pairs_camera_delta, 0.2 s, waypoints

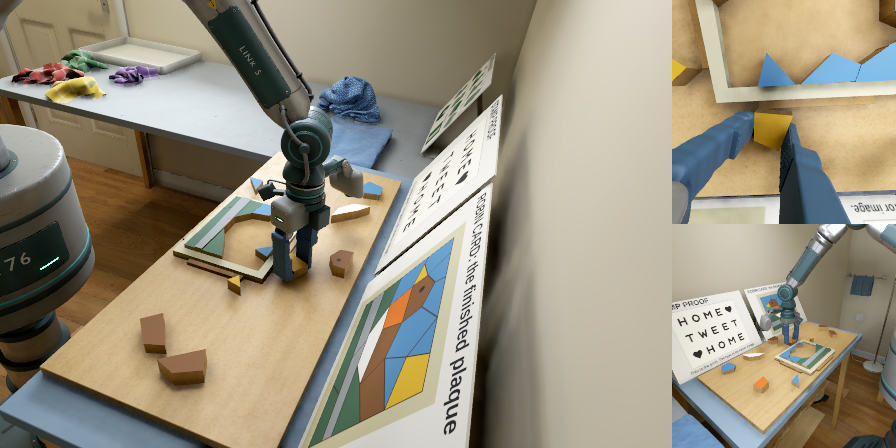R -64 69 794, -8 81 58, 62 -41 67, 37. Camera 554, 9 -81 -58

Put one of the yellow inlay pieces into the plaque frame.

position x=+2 y=-18 z=-12 rotation rx=+0.1 ry=-0.2 rz=+0.0 grip=-2
